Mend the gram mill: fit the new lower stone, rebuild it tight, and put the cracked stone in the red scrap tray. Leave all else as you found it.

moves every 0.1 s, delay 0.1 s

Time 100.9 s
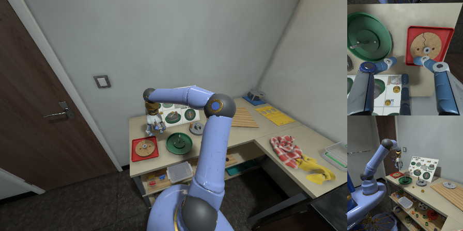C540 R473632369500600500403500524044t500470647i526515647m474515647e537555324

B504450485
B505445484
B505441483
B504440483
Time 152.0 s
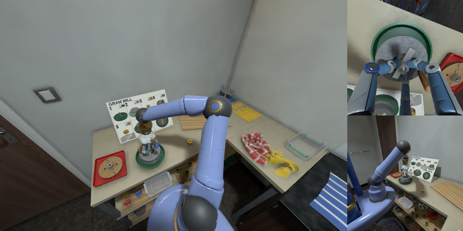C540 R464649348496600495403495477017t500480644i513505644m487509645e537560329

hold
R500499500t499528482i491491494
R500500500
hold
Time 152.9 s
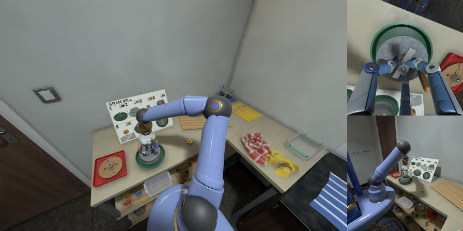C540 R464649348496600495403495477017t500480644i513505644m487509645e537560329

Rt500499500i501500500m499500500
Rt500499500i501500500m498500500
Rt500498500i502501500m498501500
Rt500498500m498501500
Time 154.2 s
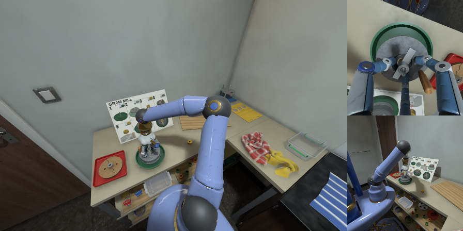C540 R464650348497600495403496477047t500469646i528516646m474516646e537560329

R501498500
R502498501
hold
hold
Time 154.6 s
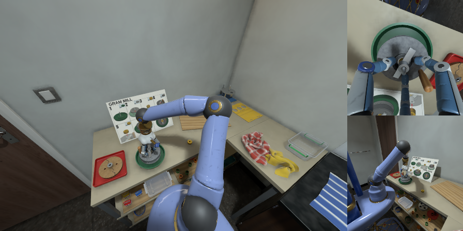C540 R464649348497600495403496477046t500469646i527516646m473515646e537560329

hold
hold
R500491500501496500500
R500482500501493500500
R502474501501490499500
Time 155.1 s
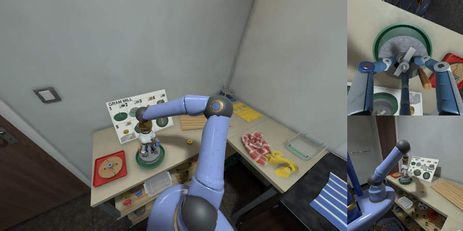C540 R465646348497600496404496473046t500469646i527516646m473515646e538559328

R505470503501487499500
R517475507500484500500
R530485512500483500500
R538495516501483499500
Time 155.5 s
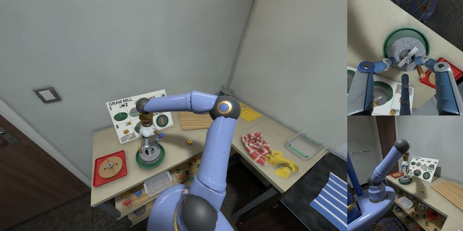C540 R470635351498600496411496454046t500469646i527516646m473515646e542558325

R540501516501482499500
R541504516501482499500
R541505517501482499500
R540505517501483500500e529517497
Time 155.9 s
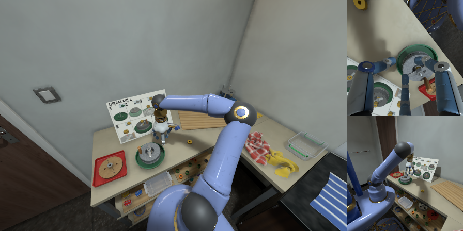C540 R486635358499600497424497435046t500469646i527516646m473515646e555562323

R540504517501483500500e529518495
R541504517501483499500e526516493
R540503516501482499500e523516493
R540504516501482499500
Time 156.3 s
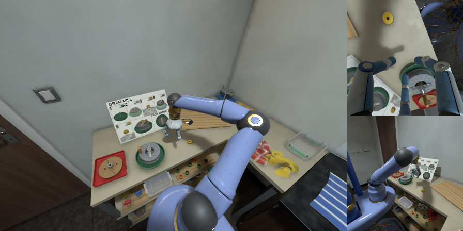C540 R506637367499600498447498415046t500469646i527516646m473515646e568570320

R540505517501482500500
R539509516501483500500
R538514515501483499500
R531523512501483499500
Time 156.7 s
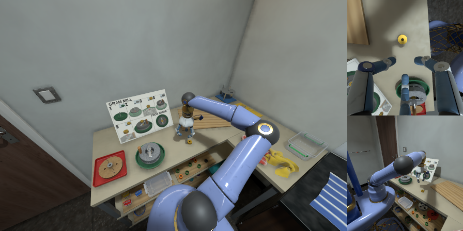C540 R523640375499600499472499404046t500469646i527516646m473515646e577577317

R521531508501483500500
R511535504500484500500
R503534501500485499500
R499528500501488499500e500504503
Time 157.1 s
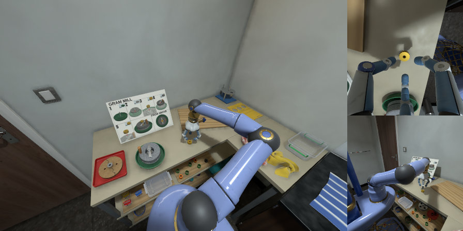C540 R531654378499600499496499400046t500469646i527516646m473515646e583586317

R500521500501492500500e499500501
R500510500501496500500
hold
R500499500500500500500
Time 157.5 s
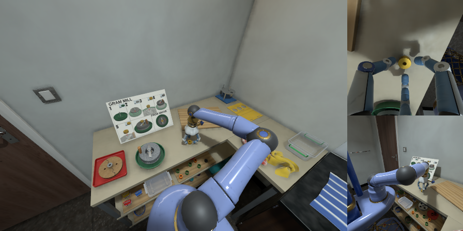C540 R531661378500600500507500400046t500469646i527516646m473515646e583588318

hold
R500500500t500502500i498499500m502499500
R499502500t500503500i495498499m505497499
R499503500t500512496i485491494m516491494
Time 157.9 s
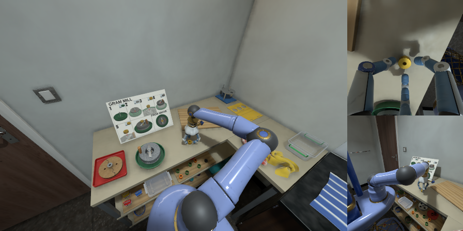C540 R531661379500600500507500400044t500470646i526515646m474515646e583588318

R500505500t500502499i497498499m503498499
R500507500t500498501i503502502m496502502
R500508501
R500507501e498495500
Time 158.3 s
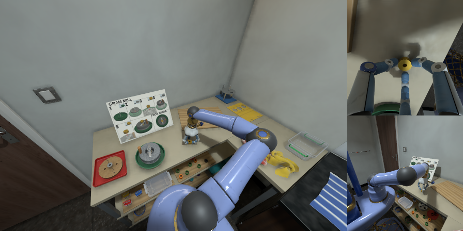C540 R530664379500600499507499400036t500473646i522513646m478512646e583589319

R500506500m498501500e497492499
R500504500i501500500e497492499
hold
hold
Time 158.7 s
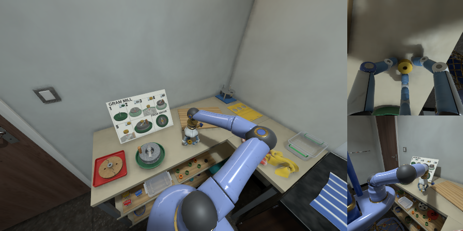C540 R530666379500600500507500400040t500472646i524514646m475514646e582587319

hold
Rt500504500i496497500m504498500
hold
Rt500504500
Rt500504500i496498500m504498500
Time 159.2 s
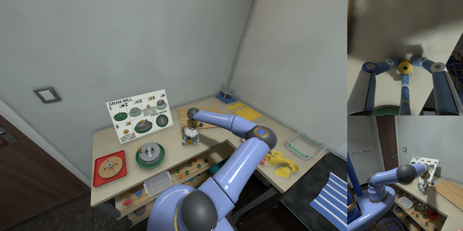C540 R530666379500600500507500400034t500475646i521512646m478513646e582587319

Rt500504500i496498500
Rt500504500i497498500m503498500
Rt500504498i494496497m505497497
Rt500509496i487492494m512493494
Rt500514493i482489489m518490490
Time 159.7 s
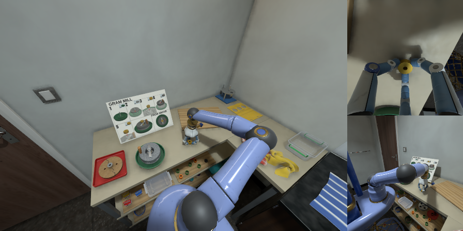C540 R531666379500600500507500400028t500478646i519511646m481511646e582587319

Ri483490491
Ri483490491m516491492
Rt500511495i485491492m514492493
Rt500513494i483490491m516491492
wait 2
R500493500500498500500t500509496i488492494m511494495
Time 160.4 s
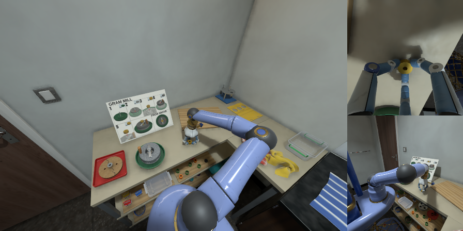C540 R530666379500600500507500400026t500479646i518511646m482510645e582587319

R500485500500496500500t500508497i489493495m510495496
R500476500500493500500
R500470501500492500500
R499466500500491500500t500510496i487491493m513493494
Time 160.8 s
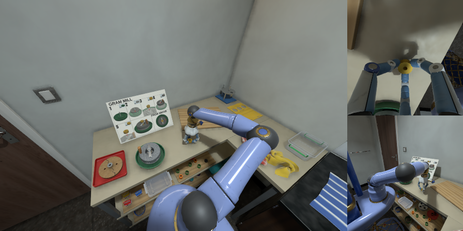C540 R530660379500600500513500401026t500479646i518511646m482510646e582584318

R498464498500489500500t500512495i485490492m515492493
R492464496500489500500t500513494i483489491m516491492
R484466494499489500500
R476473491499489500500m515492492
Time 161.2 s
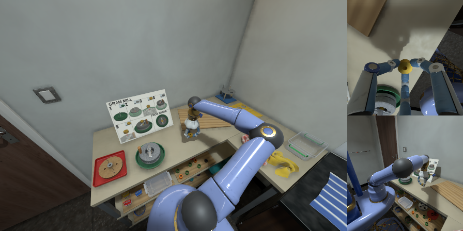C540 R529645378500600500528500404026t500479646i518510646m482510645e580579315

R471481488500489500500i483490491
R468489486500489500500
R465494485499490500500e488498512
R464497486499490500500
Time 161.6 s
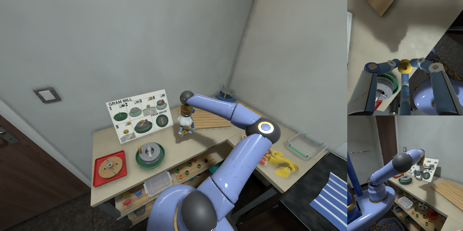C540 R518636375500600500542500409026t500479646i518510646m482510645e575574317

R464500486500489501500
R464500485500489501500
R465500485500489501500
R465500485500489500500
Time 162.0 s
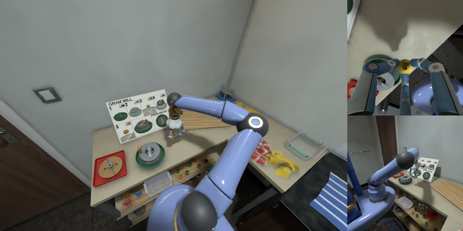C540 R500636367500600500558500418026t500479646i518510646m482510645e568573323

R464500485499489500500
R464500485499490501500
R465500486500490501500
R465499485500489501500e476501515
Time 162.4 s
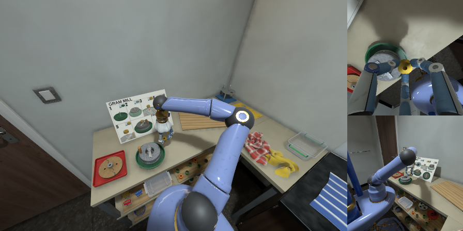C540 R484636361500600499570499429026t500479646i518510646m482510645e559571329

R466499485500489500500e476502515
R468500486500490500500
R471502488500491501500
R481507492500493501500
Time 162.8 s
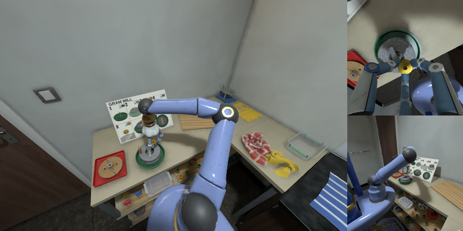C540 R469636355501600500581499441026t500479646i518510646m482510645e548571335

R491510496500495501500
R497507499
R499502500
hold
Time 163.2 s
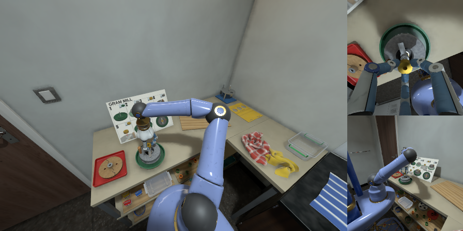C540 R463639352500600500585500448026t500479646i518510646m482510645e544573338

hold
R501501500
hold
R500502500
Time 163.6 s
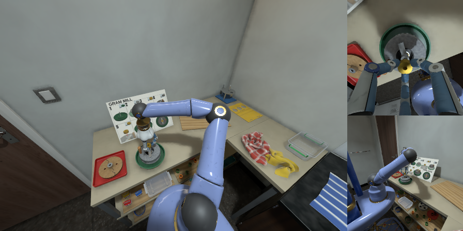C540 R463640352499600500585500447026t500479646i518510646m482510645e544573338

R500502500
R500502499i484489491
R501502499
R500502500
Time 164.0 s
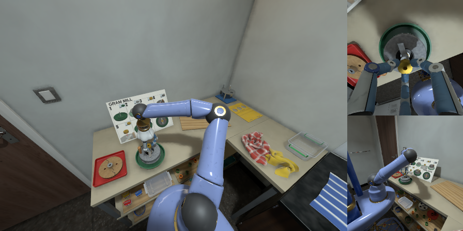C540 R463641352499600500585500447026t500479646i518510646m482510645e544573338

R500502500
R500503500
R501503500
R500502500
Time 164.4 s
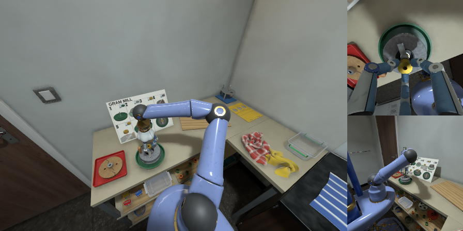C540 R463642352499600500585500447026t500479646i518510646m483510645e544574338

R500502500
R500502500
R500502500
R500502500
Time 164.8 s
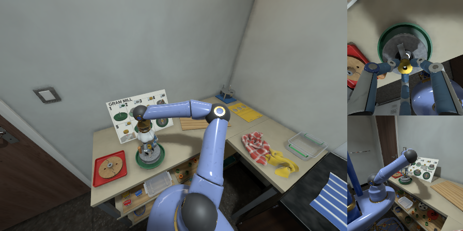C540 R463643352499600500585500447026t500479646i518510646m483510645e544574338

R500502500
hold
hold
R501501500500506500500
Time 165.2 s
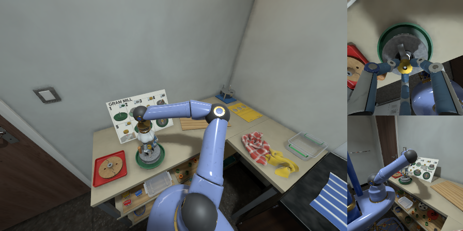C540 R463644352499600500585500447026t500479646i518510646m483510645e544574339

R501501500500515500500
R501501500499527500500
R500501500499538500500t500514494m514491493
R501501500500543499500
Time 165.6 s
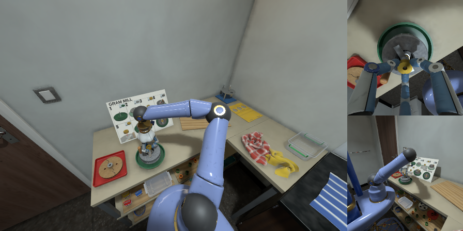C540 R464644352499600499566500425026t500479646i518509646m483510645e543572337

R501501500500543499500
R501501500500543500500
R501501500500543500500
R501501500500543500500
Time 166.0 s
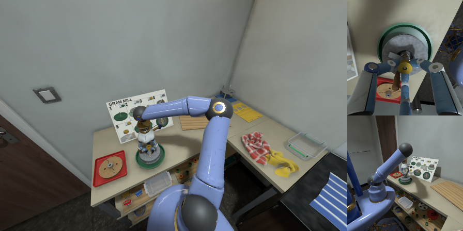C540 R465644351499600500507500400026t500479646i518510646m482510645e540564331

R501501500500544500500
R501501500500544500500
R501501500500543500500
R501501500500542500500
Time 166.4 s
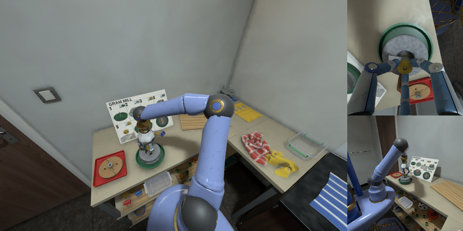C540 R466644350499600501445500416026t500479646i518510646m482511646e536556325

R501501500499543500500
R501501500499543500500
R501501500500544500500i484490491m514489492
R501501500500544500500
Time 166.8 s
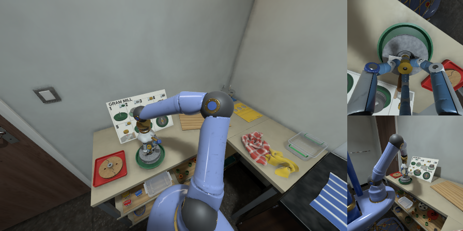C540 R465644349499600500409500458026t500479646i518510646m482511646e532551319

R501501500500544500500
R501501500500543500500
R501500500500543500500
R501500500499544500500e486492488
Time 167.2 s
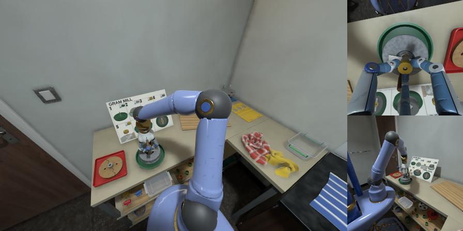C540 R464644348500600501402500522026t500479646i518510646m482511646e527546313

R501501500499543500500
R501501500500543500500e493497494
R501501500500543500500e497499497
R501500500500544500500e500500500
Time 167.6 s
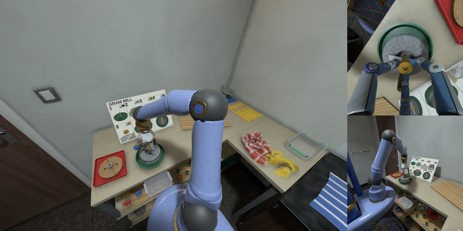C540 R462644348500600501441500581025t500479646i518510646m483511646e522543309

R501500500500544500500e501501501
R501501500500543500500
R501500500500543500500e500500501
R501500500500544500500e502501502
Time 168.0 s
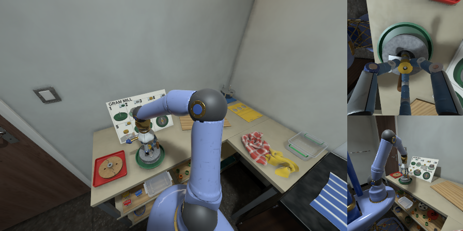C540 R461644349501600500503500600025t500479646i519510646m483511645e521543309

R501501500500543501500e501500500
R500501499500543501500t501514494i482491491m512489493e501500500
R500501500500544500500e500500500
R500501500500543500500e500500500
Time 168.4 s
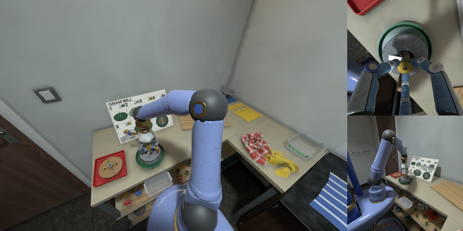C540 R461644350501600500556500583025t500479646i519510646m483510645e522544309

R501501500500541500500e501500500
R501501500500532500500e502500501
R500501500500521500500
R500500500501510500500
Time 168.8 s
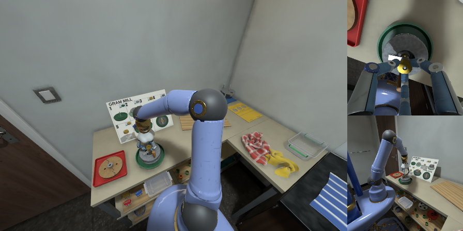C540 R462644352501600499594500535025t500479646i518510646m482509646e522544310

hold
R501501499500500500500
hold
Rt501511495i488492493m510493494
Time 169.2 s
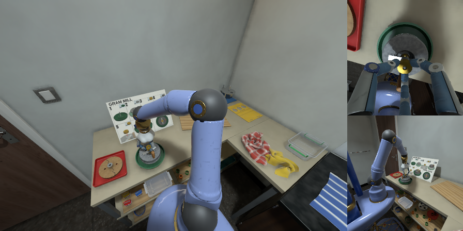C540 R462644352500600499595500530025t500479646i518510646m482509646e522544309

Rt500504498i496497498m504497498
Rt500499500i500501500m499500500
R500501500t500499500i501501500m499501500
Rt500499500i501501500m498501500
Rt500498500i502501500m497501500
Rt500495500i505503500m493503500
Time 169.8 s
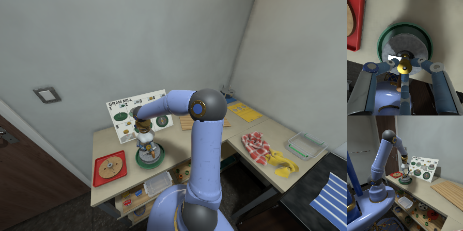C540 R462644352501600499595500530029t500476646i520511646m482510646e522544309

Rt500494500m492505501
Rt500496500m490506501
Ri502501501m490506502
R501499498501499501500m490505502
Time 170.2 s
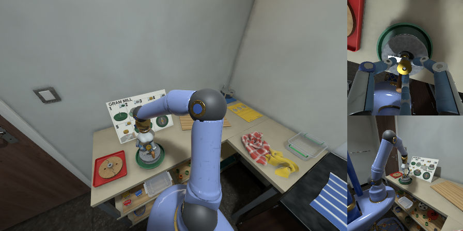C540 R462644352501600499595500530040t500471646i524514646m478514646e521544309

R500494499501493501500m493503501
R500489500500487500500
R500487500500484500500m501499500
R500488500500480500500m504497500
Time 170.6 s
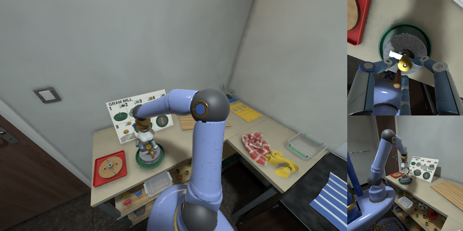C540 R462642352500600500592500539047t500470646i525514647m469518647e523543308

R500492500500468500500m505497500
R500498500500457499500
R500500500500452500500
R500500500499450500500
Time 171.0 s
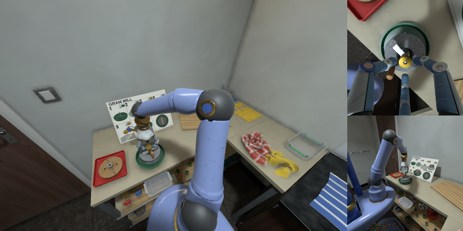C540 R461639350501600500564499577044t500470646i525514647m474515647e526544310

R500500500500450500500
R500500500500450500500
R500500500500450500500
R500500500500450500500
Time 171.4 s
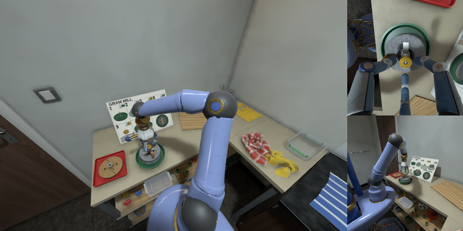C540 R462639349500600501484500599043t500470646i525514647m474515647e533550318

R500500500500450499500
R500500500500451499500
R500500500500450500500
R500500500500450500500e511523520
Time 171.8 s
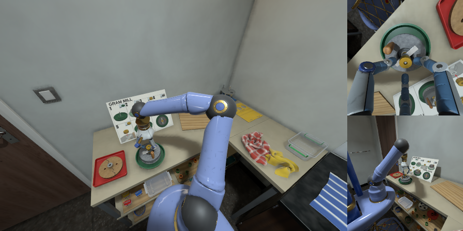C540 R463639348500600501427500568043t500470646i525514647m474515647e539557326

R500501500500450500500
R499501500500451500500
R499500500500450499500
R500499500500450499500e503523516
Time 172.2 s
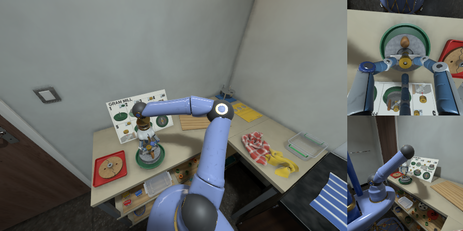C540 R465639348499600501401499490043t500470646i525514647m474515647e543567333

R500500500500450500500
R500500500500450500500
R500500499500450500500e501521512
R500500500500450500500
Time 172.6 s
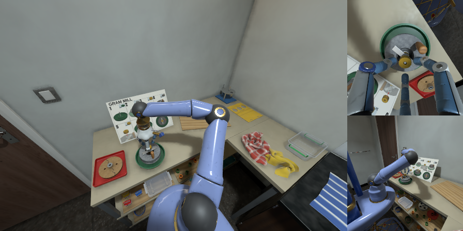C540 R466638350499600500435500424043t500470646i525514647m474515647e544576340

R500500500501450500500
R500500500501450500500e499506504
R500500500500451499500e499502502
R500501500500453499500e499499500
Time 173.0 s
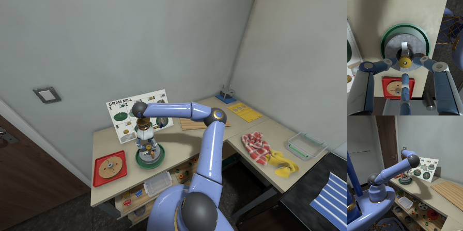C540 R465639352499600500505500400043t500470646i525514647m474515647e545583343

R500506500500464500500
R500510499500477500500
R500512500500488500500e501504502
R500511500500494500500e501498499
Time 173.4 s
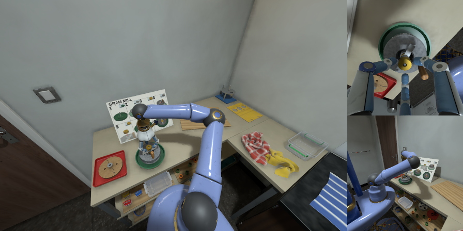C540 R464642352500600499550499413043t500470646i525514647m474515647e544585344

R500506499
hold
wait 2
Rt500505501i495497500m505497500
Rt500510501
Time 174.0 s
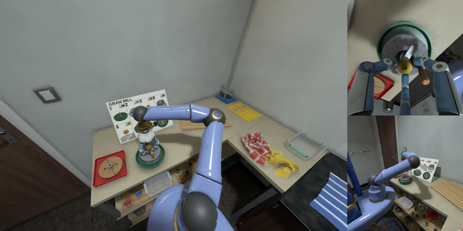C540 R464644352500600499553499415043t500470646i525514647m474515647e544584344

Rt500505500i495497500m505497500
Rt500505500i495497500m505497500
Rt500504498i495498498m505497498
Rt500510496i490494495m510494495
